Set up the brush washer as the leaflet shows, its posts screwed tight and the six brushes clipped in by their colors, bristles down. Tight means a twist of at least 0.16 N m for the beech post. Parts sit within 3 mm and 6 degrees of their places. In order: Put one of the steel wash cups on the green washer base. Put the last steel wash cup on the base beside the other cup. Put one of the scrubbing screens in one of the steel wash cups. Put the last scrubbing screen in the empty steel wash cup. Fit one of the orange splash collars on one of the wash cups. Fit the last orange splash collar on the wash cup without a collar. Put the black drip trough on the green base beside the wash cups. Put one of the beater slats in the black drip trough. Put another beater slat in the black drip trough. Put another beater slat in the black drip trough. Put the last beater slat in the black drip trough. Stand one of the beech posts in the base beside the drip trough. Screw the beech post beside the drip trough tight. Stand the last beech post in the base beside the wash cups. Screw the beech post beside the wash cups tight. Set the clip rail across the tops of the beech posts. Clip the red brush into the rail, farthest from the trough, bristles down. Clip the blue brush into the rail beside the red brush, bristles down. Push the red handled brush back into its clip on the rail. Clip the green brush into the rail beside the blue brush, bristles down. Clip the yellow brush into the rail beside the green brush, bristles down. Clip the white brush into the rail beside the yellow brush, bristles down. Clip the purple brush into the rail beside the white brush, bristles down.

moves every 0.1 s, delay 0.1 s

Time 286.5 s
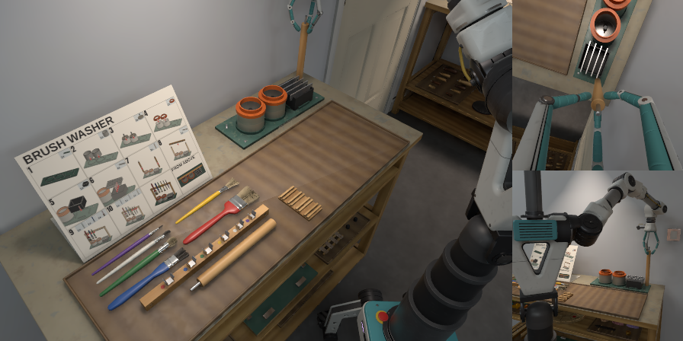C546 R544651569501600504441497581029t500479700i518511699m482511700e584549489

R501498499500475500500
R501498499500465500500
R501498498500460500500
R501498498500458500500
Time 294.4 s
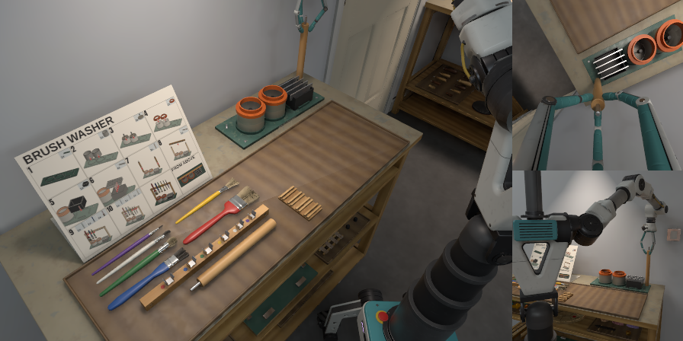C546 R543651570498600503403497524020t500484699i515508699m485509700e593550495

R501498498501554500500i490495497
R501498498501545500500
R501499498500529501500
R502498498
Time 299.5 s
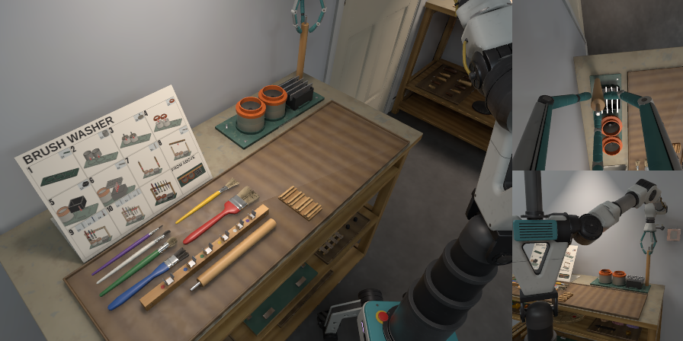C546 R540651567499600496526497403029t500479699i518510699m482511700e606558505

R501498497500466500500
R502499497500478500500
hold
hold
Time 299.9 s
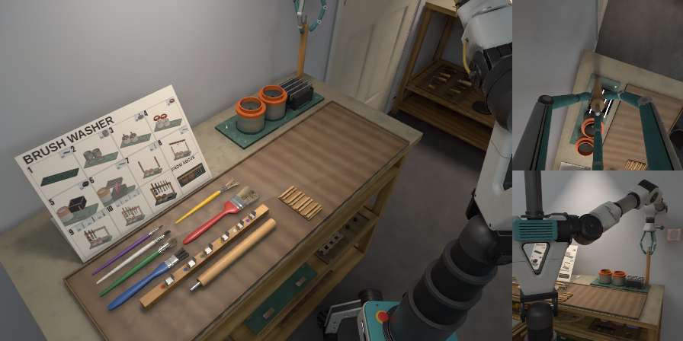C546 R541651566500600496557497418029t500479699i518510699m482511700e607560506

R501498498
hold
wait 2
R502498498t500501501i498499500m503498500
Rt500504501i496498500m505497500
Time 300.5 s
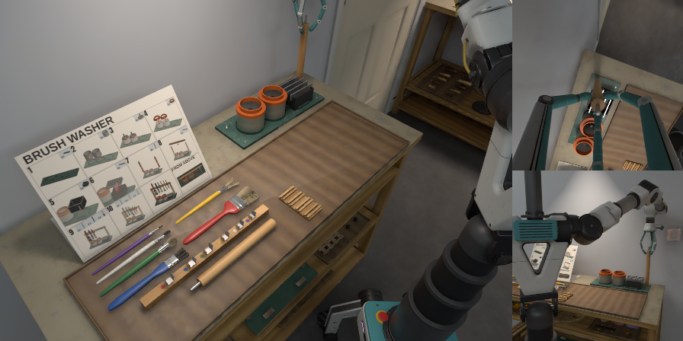C546 R541651566500600496558497419029t500479699i518510699m482511700e608560506

Rt500504500m505497500
Rt500506500i496498500m501499500
Rt500503499i498499499m503498499
Rt500507498i492496497m509494497
Rt500510496i488493495m514491494
Rt500508497i490494496m511493495
Rm511493496
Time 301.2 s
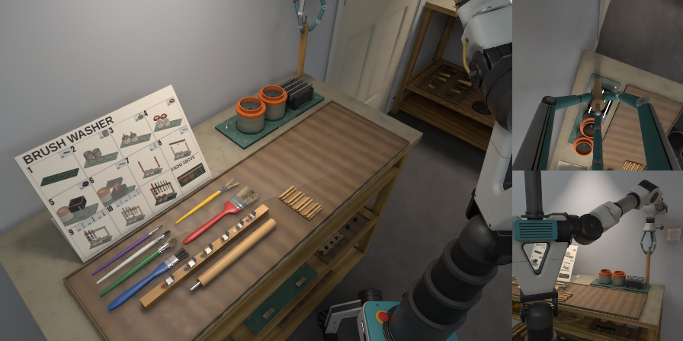C546 R541651566500600496558496419020t500484699i515509699m486509700e608560506

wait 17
R502498498501509500500
R502498498501524500500
R502498498500540500500
R501498498500549500500
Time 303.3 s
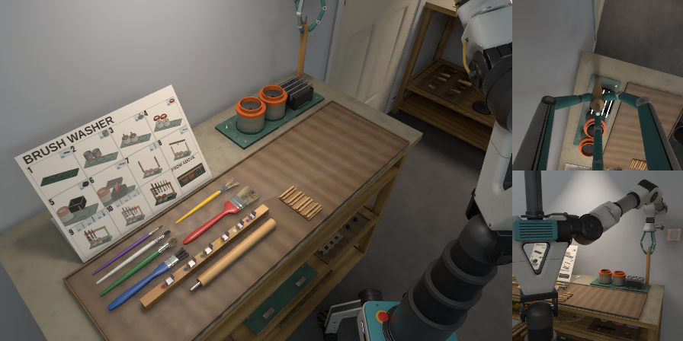C546 R541651567500600496547497412020t500483699i515508699m486509700e607559506

R502498498500553500500
R502498498500554500500
R502498498500554500500
R502498498500554500500
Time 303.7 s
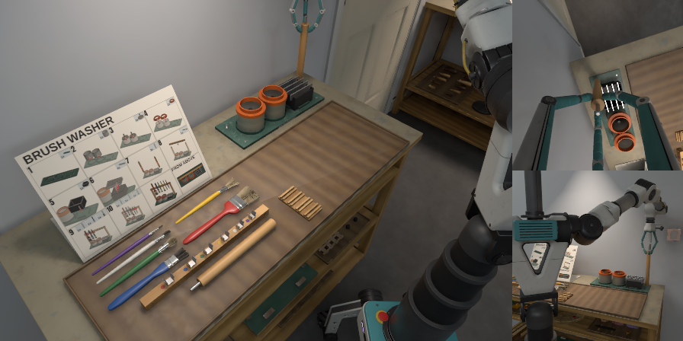C546 R540651568498600497491497400020t500483699i515508699m486509700e605558504

R502498498501554500500
R502498498501554500500
R502498498501554500500
R502498498500554500500
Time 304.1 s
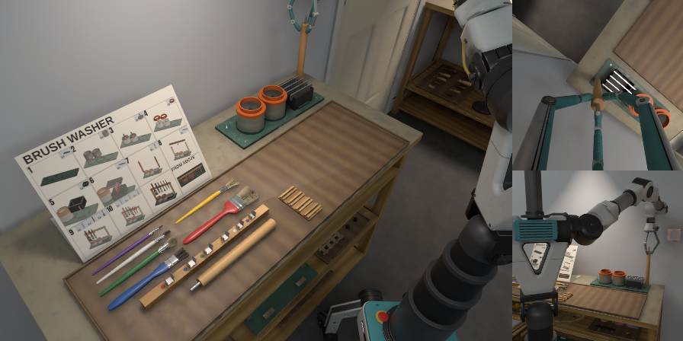C546 R541651569496600499437497423020t500483699i515508699m486509700e602556502

R501498498500554500500
R502498498500554501500
R502498498501554501500
R502498498501554500500
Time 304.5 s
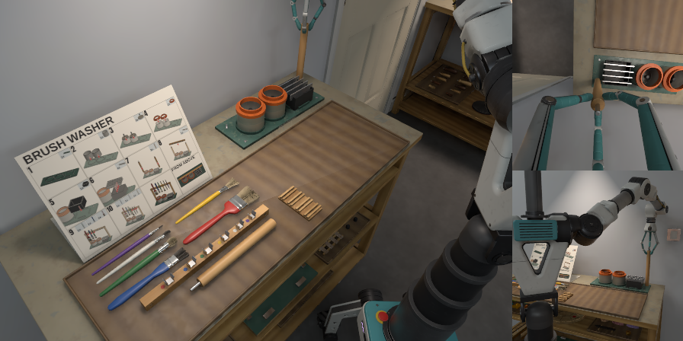C546 R542651570496600501404497472020t500483699i515508699m486509700e599554500

R502498498500554500500i489496497m509492496
R501498498500554500500
R502498498500554501500
R502498498500554500500
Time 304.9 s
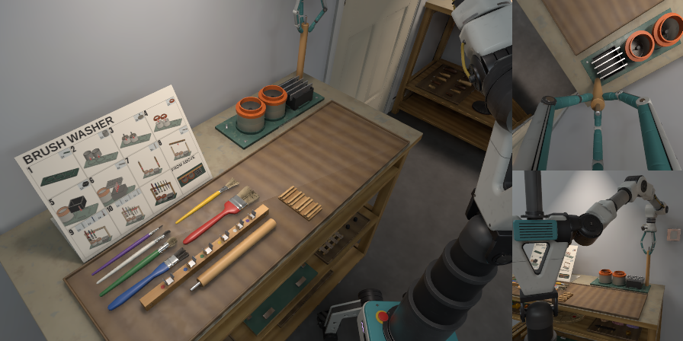C546 R543651570498600503405497531020t500483699i515508699m486509700e596551497

R501498498500554500500
R501498498500545500500
R501498498501529500500
hold
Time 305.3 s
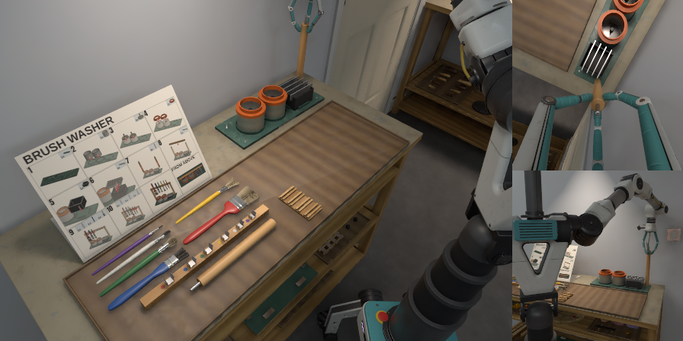C546 R544651569500600504435497576020t500483699i514509699m486509700e592550494

R502498498
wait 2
Rt500506498i492496497m508495497
Rt500502499i497499499m503498499
Rt500499500i501500500m499500500
Rt500499500i501501500m499501500
Rt500498500i501501500m498501500
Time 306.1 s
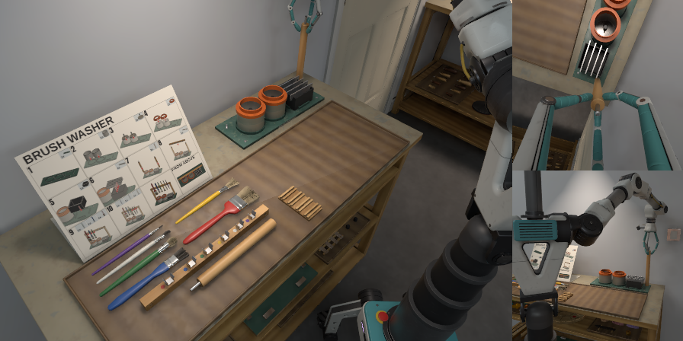C546 R544651569500600505441497581023t500482699i516509699m485509700e591549493

Rt500498500i502501500m498501500
Rt500498500
Rm498501500
hold
hold
Rt500499500
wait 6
R501499498500493500500
R501499498500481500500
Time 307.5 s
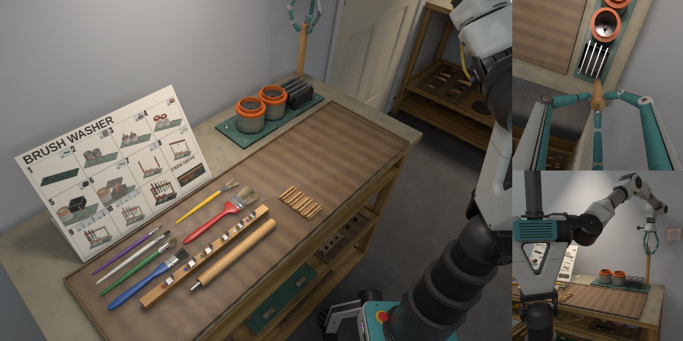C546 R544651569500600505441497581029t500479699i518510699m481511700e591549493

R501498498500469500500
R502498499500462500500
R501498499500459500500
R502498499500458500500
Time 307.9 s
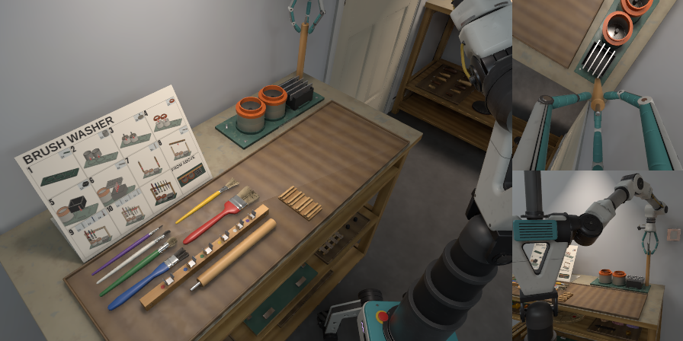C546 R544651570499600504422497562029t500479699i518510699m481511700e593550495

R501498498500458500500
R501498498500458500500
R501498498500458500500
R501499498500458500500
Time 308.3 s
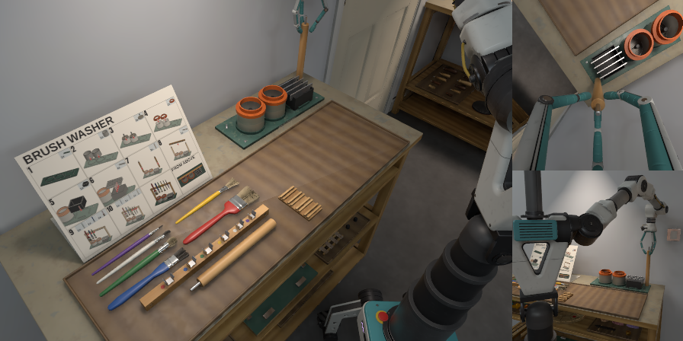C546 R543651570497600504402497521029t500479699i518510699m481511700e597552498

R501499498500458500500
R501499498500458500500
R501498498500458500500
R502499498500458500500
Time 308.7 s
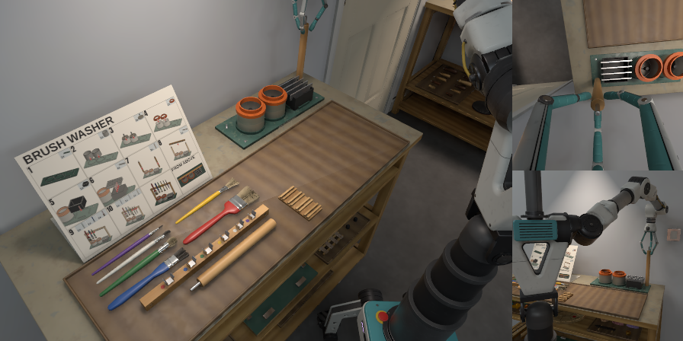C546 R542651570496600502403497474029t500479699i518510699m481511700e600553500

R502498498500459500500
R502498498500459500500
R501498498500458500500
R501498498500458500500
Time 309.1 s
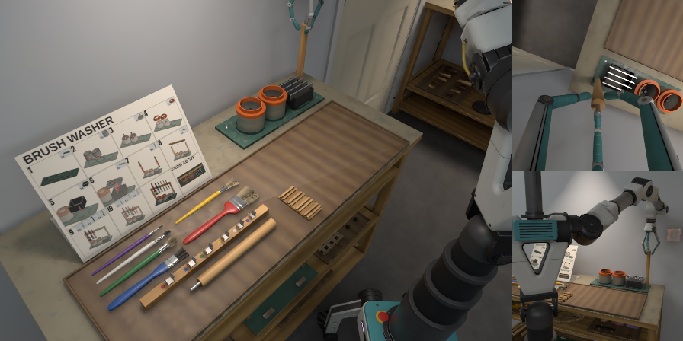C546 R541651569496600500425497434029t500479699i518510699m481511700e602555502

R501498498500458500500
R502499497500458500500
R502498497500458500500
R501498497500458500500
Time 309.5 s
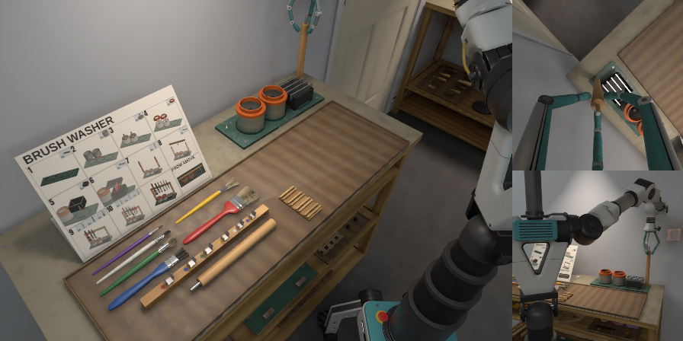C546 R540651569496600498463497407029t500479699i518510699m481511700e605557504

R501498498500458500500
R501499498500458500500
R502498498500458500500
R502499498500459500500
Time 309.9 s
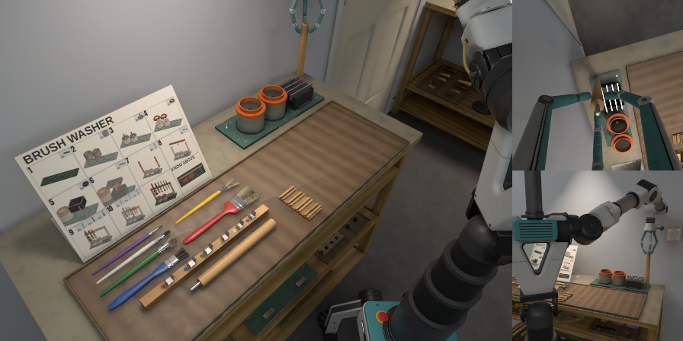C546 R540651567498600496509496400029t500479699i518510699m481511700e607559505

R502499498500459500500
R501499498500465500500
R501498498
R501498498500489500500
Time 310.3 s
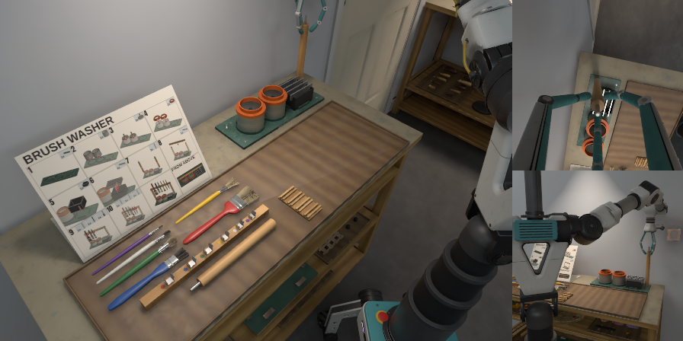C546 R541651567500600496551496414029t500479699i518510699m481511700e608561507

R502498498
hold
R502498497
hold
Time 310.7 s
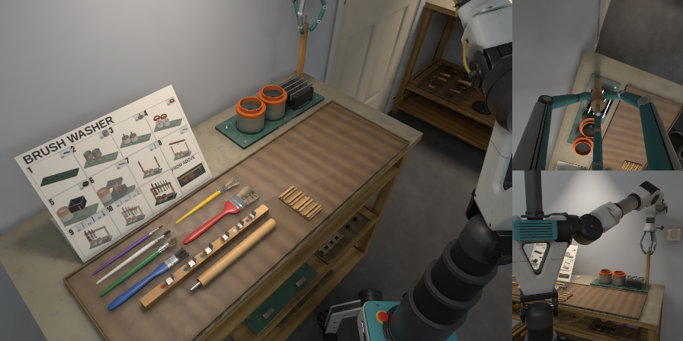C546 R541651566500600496559496419029t500479699i518510699m481511700e608561507

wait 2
Rt500502500i498499500m503498500
Rt500504500i496498500m505497500
Rt500504500
Rt500504500i496498500m505497500
Rt500501500i497498499m504498499
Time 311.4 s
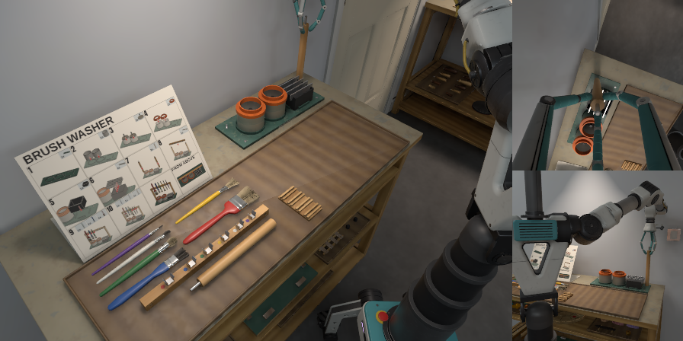C546 R541651566500600496559496419022t500482700i515509700m485509700e609561507

Rt500505498i492495497m509495496
Rt500509497i487493495m514492494
Rt500511496i486492494m515491494
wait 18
R502498498501509501500
R502498498501525501500
R502498498501540500500
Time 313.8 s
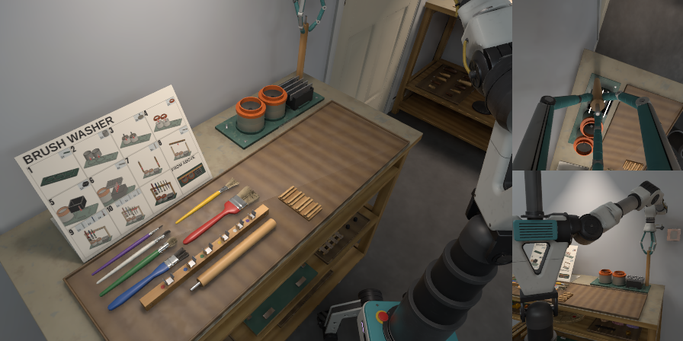C546 R541651566500600496556497417020t500483699i514508699m486509699e609561507

R501498498500549500500
R501498498500553500500
R501498498500554500500
R502498498500554500500
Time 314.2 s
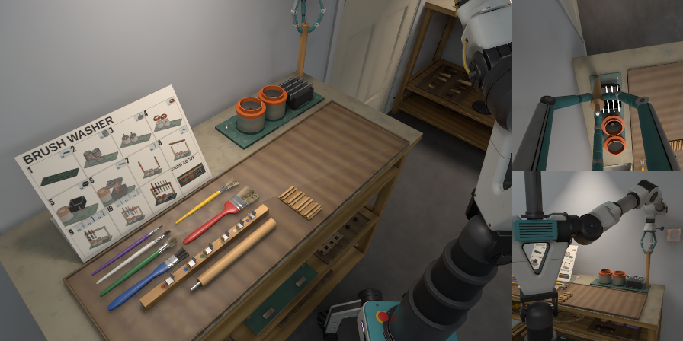C546 R540651567498600497507497400020t500483699i514508699m486509699e607559506

R502498499500554500500
R502498499501554500500
R502498499501554500500
R502498498501554500500
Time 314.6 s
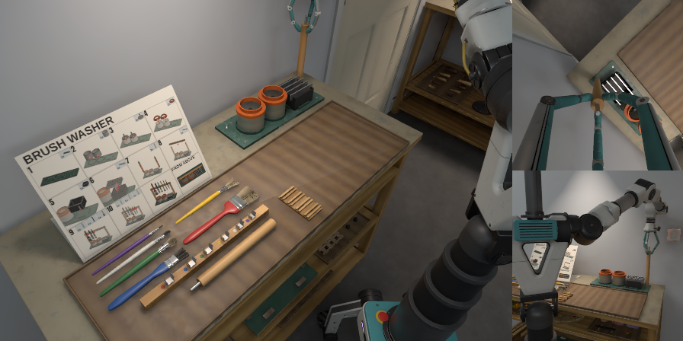C546 R540651569496600499449497414020t500483698i515508699m486509699e605557504

R501498498500554500500
R502498498500554501500
R502498498500554501500i485493495m513490494
R502498498501554500500
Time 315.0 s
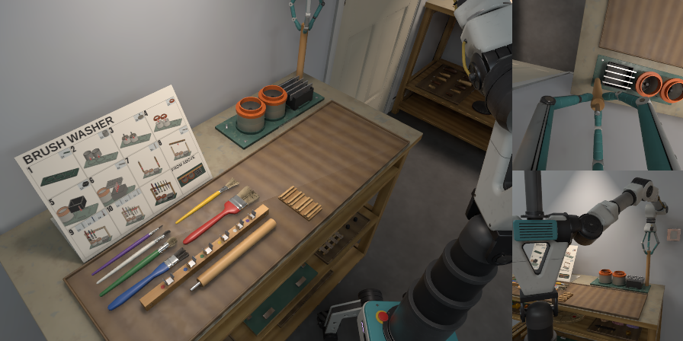C546 R541651570496600501410497457020t500483698i515508699m487509699e602555502

R502498498500554500500
R502498498500554500500
R502498498500554500500
R502498498501554500500
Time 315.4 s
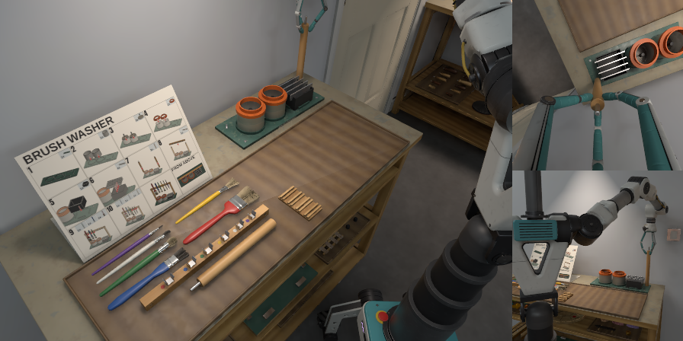C546 R543651570497600503401497515020t500483698i514508699m486509699e599553499

R502498498501554500500
R502498498500554500500
R502498498500546501500
R501498498500530501500
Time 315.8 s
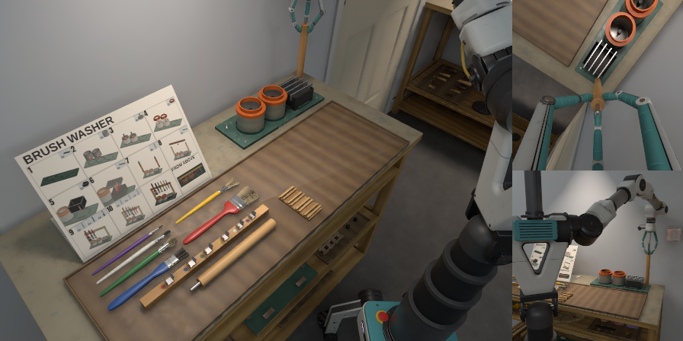C546 R544651570500600504427497568020t500483698i514508699m486509699e595551496

hold
hold
hold
hold
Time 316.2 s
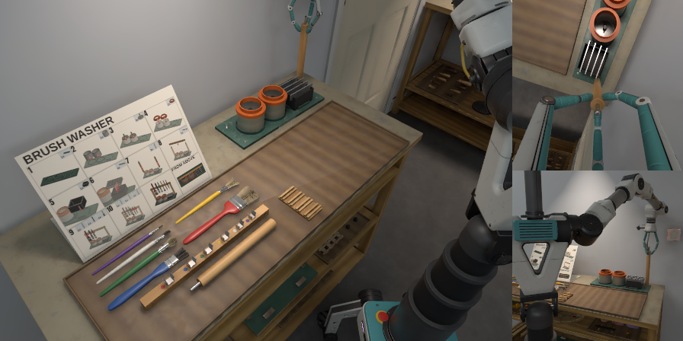C546 R544651569500600504441497581020t500483698i514508699m486508699e593550495

Rt500507498i489495496m510493496e502510508
Rt500502499i496498499m503498499
Rt500499500i501500500m499500500
Rt500499500i501501500m499501500
Rt500498500i502501500m499501500
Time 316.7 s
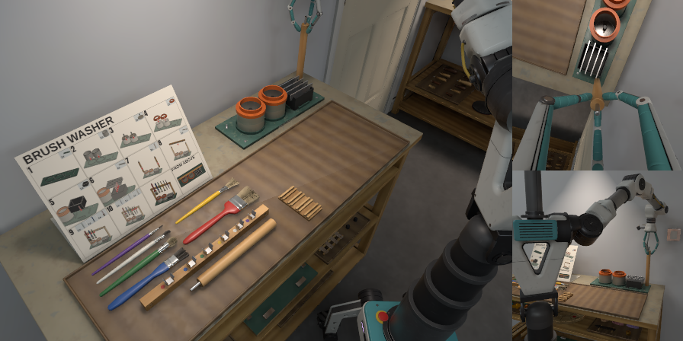C546 R544651569500600504441496581023t500481699i516509699m485509699e594550496

hold
hold
Rt500501500
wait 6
Rt500503501i496498500m504497500
hold
Rt500499501i496498500m500499500
Rt500502499i497498499m504497498
Rt500507497i491495496m509494496
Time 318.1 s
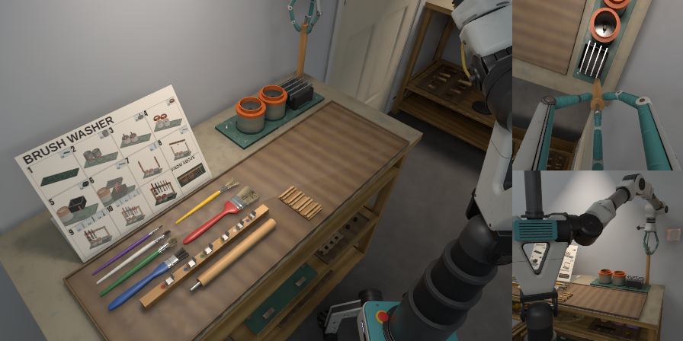C546 R544651569500600504441496581023t500481700i515508700m484509700e594550496

Rt500508497i490495496m511494496
hold
Ri491495497
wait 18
Rt500503499i495498498m505497498
Rt500499500i500500501m500500501
Ri501500500m499501500
Rt500499500i501501500m499501500
Rt500498500i502501499m498501499
Rt500497500i502501500m498501500
Ri503502500m497502500
Ri503502500m497501500
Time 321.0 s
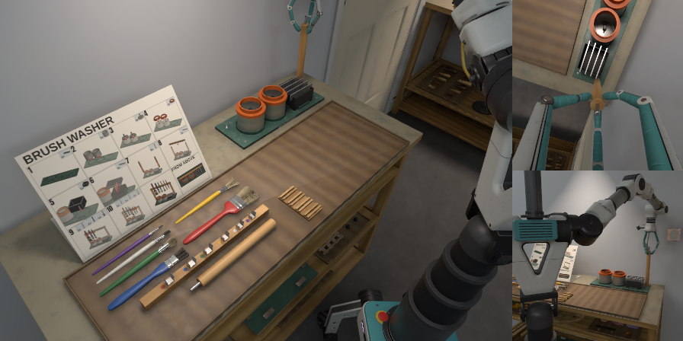C546 R544651569500600504441497581027t500479699i517509699m483510699e594550496

Rt500499500
Ri501501500
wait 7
R502499498500493500500
R502499498500481500500
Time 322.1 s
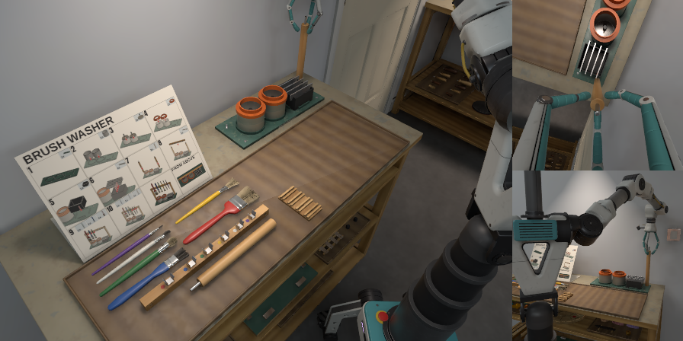C546 R544651569500600504441497581032t500477699i520511699m480511699e594550496

R502498498500469500500
R501498498501462500500
R501498498501459500500
R501498499501458500500
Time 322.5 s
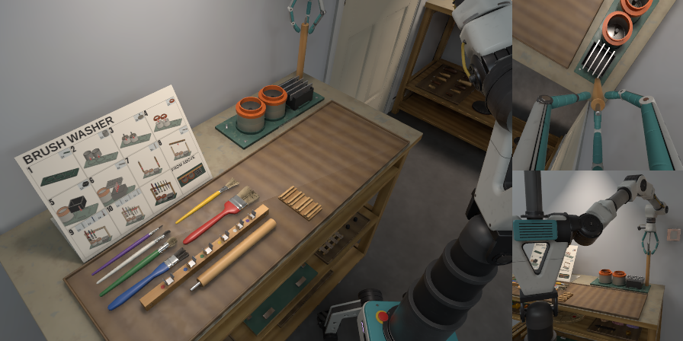C546 R544651570499600504422497562032t500477699i520511699m480511699e597551497

R501498499500458500500
R501498499500458500500
R501499498500458500500
R501499497500458500500
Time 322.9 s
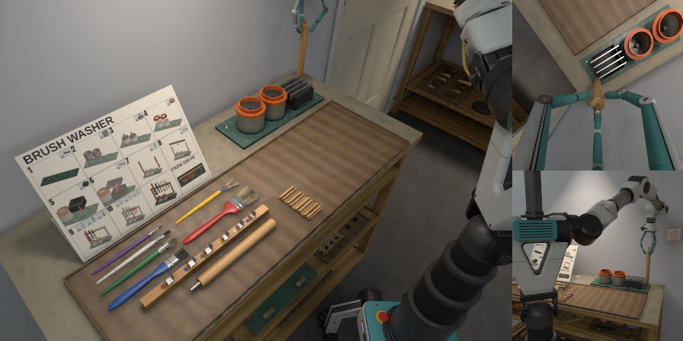C546 R543651570497600504402496521032t500477699i520511699m480511699e600553500

R501498497500458500500
R501498498500458500500
R502498498500458500500
R502499498500458500500
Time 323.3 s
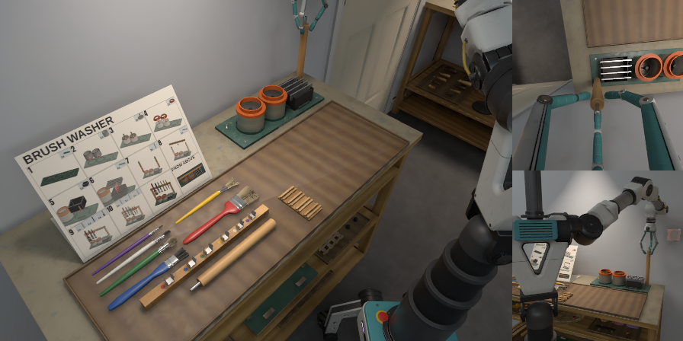C546 R541651570496600502403496474032t500477699i520511699m480511699e603555502

R502498498501458501500
R501498498501459501500
R501499498501459500500
R501498498500458500500
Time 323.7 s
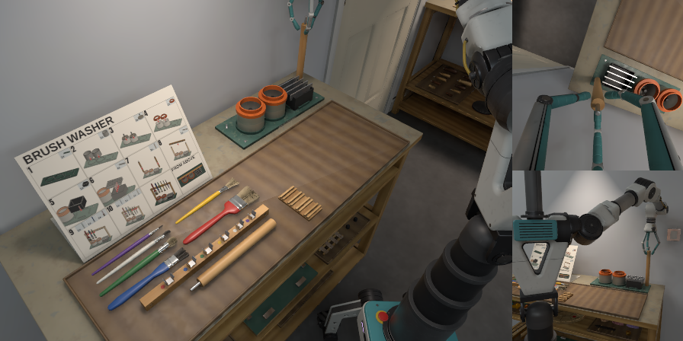C546 R541651569494600500425496434032t500477699i520511699m480511699e605556504

R501499498500458500500
R502499498500458500500
R502498498501458500500
R502498498501458500500
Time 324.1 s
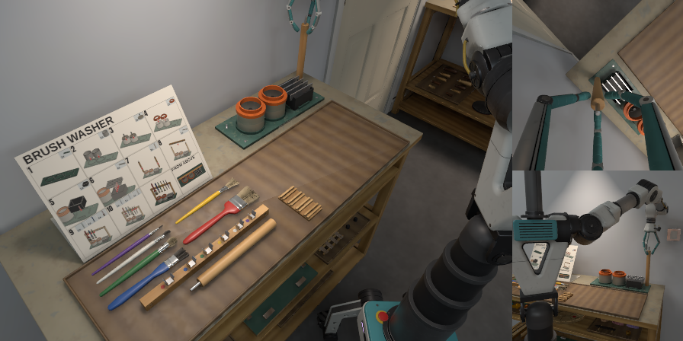C546 R540651569495600498463496407032t500477699i520511699m480511699e607559506

R501498498501458500500
R501498498500458500500
R501498498500458500500
R502499498500458500500
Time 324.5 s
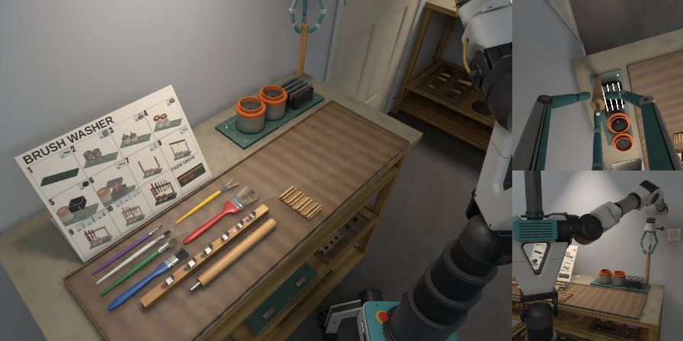C546 R540651568496600496508497400032t500477699i520511699m480511699e609561507

R502499498500458500500
R502498498501465500500
R502498498
R502498497
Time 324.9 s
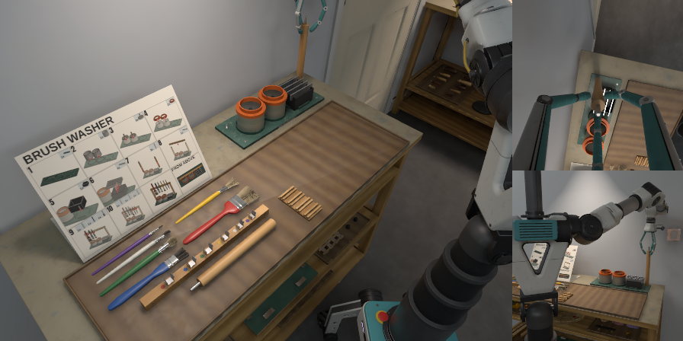C546 R541651567498600495551497414032t500477699i520511699m480511699e610563508

R502499497500497500500
R502499497
hold
hold
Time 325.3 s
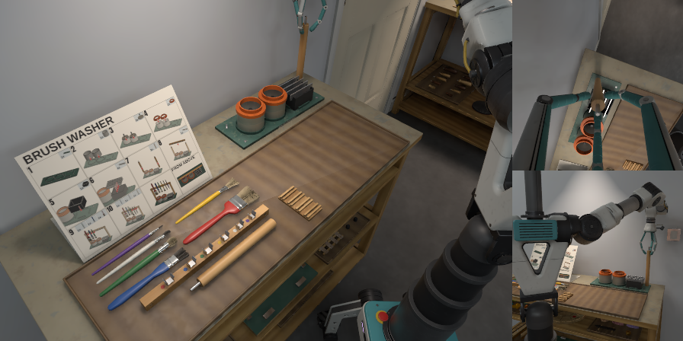C546 R541651567499600495559497419032t500477699i520511699m480511699e611563508

hold
Rt500504500i496498500m504498500
hold
Ri496498500m504498500
Rt500504500i496498500m504498500
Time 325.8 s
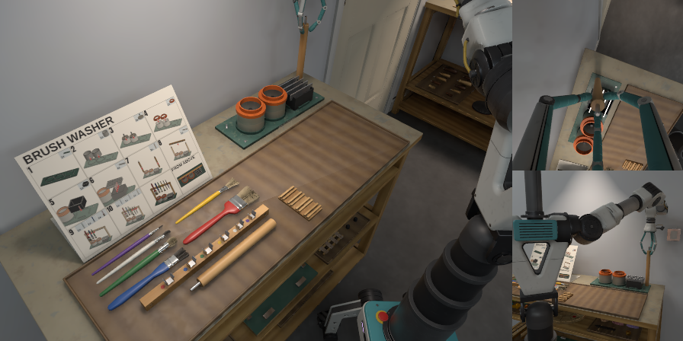C546 R541651567499600495559497419025t500481699i516510699m484510699e611563508

Ri496498500m504498500
Rt500499500i500499500m501500500
Rt500503499i495497498m505497498
Rt500507498i490494496m511494496
Rt500511497i486492495m514492495
hold
Rm513492495
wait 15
R502498498500503501500
R502498498500509501500
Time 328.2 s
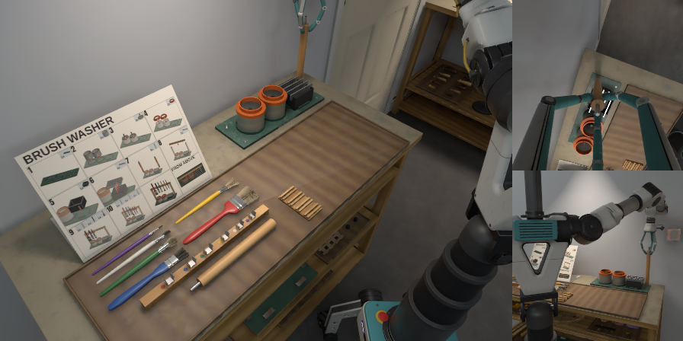C546 R541651566499600495559497419020t500483699i514508699m486509699e611563508

R502498498500516500500
R501498498500519500500
R501498498500521500500
R501498498500521500500
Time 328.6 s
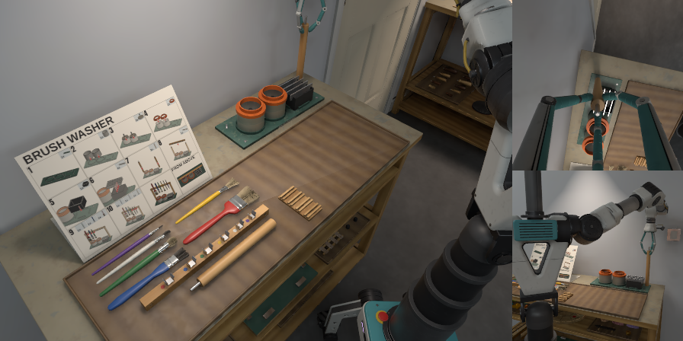C546 R541651567498600495545497411020t500483699i515508699m486509699e610563508

R502498498500521500500
R502498498500521500500
R501498497500521500500
R502498497500521500500
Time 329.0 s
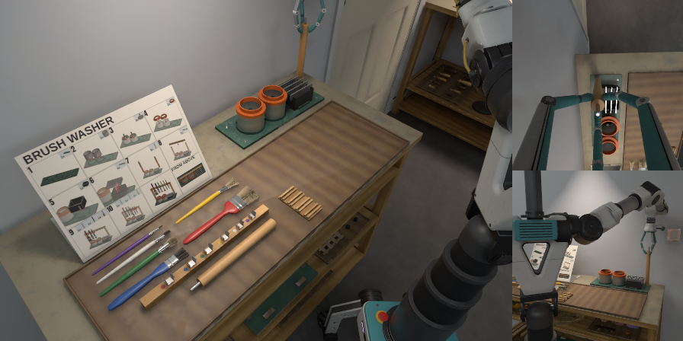C546 R540651567497600496523497403020t500483699i515508699m486509699e610562507

R502498498500521500500
R501498498500521500500
R501498498500521500500
R502498498500521500500
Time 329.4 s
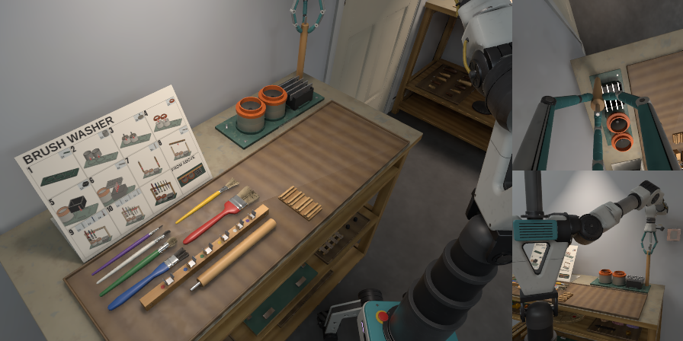C546 R540651568496600496500496400020t500483699i515508699m486509699e609561507

R502498498500521500500
R502498498500521500500
R501498498500521500500
R501498498500521500500
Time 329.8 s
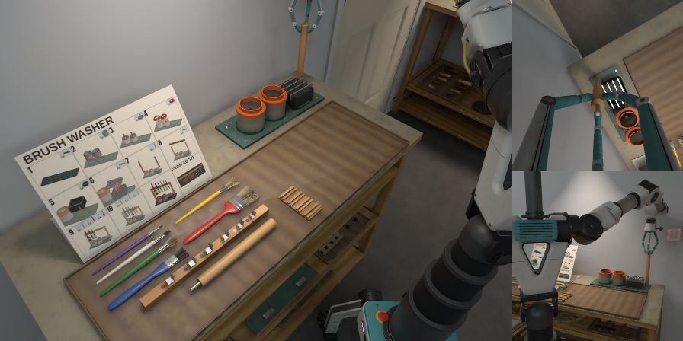C546 R540651568496600497477496403020t500483699i515508699m486509699e608560506

R501498497500517500500
R502498498500511501500t500509497i486494495m512491495
hold
hold
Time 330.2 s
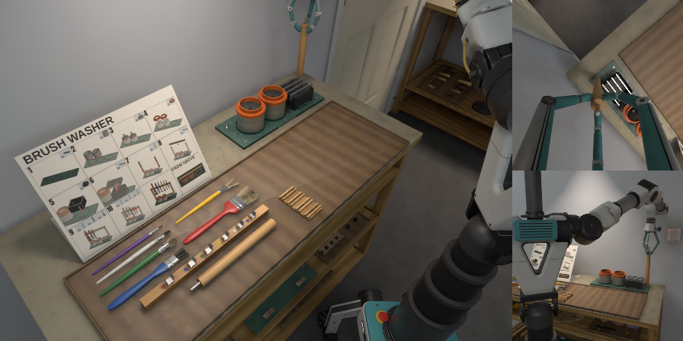C546 R540651569495600498460496408020t500483699i515508699m486509699e607559506

hold
hold
R501498497500508500500
R501498497500523500500
R501498498500538500500
